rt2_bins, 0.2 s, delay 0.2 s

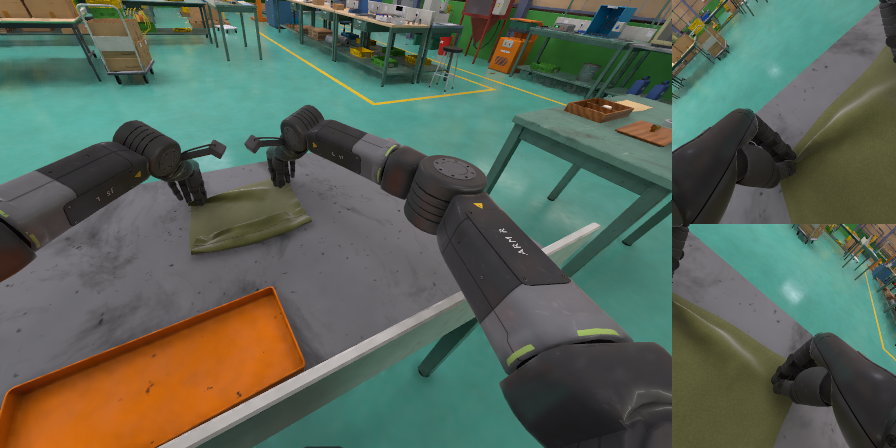R 749 -146 15, 2 5 -100, 99 17 3, 0, tips 15 44 125, 22 51 126, 3 47 125, -13 47 121, -27 49 109. L 740 52 16, 3 -5 -100, -100 7 -3, 0, tips 14 -38 125, 22 -51 126, 4 -51 125, -12 -47 122, -28 -48 109. Base. Camera 151 -35 428, 65 -32 -69, -39 -92 6

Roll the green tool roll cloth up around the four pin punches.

0 128 128 134 127 129 128 255 129 139 123 127 122 126 128 125 126 128 128 128 128 128 128 127 128 130 128 128 128 255 129 117 122 127 134 125 128 131 126 128 128 128 128 128 128 128 128 128
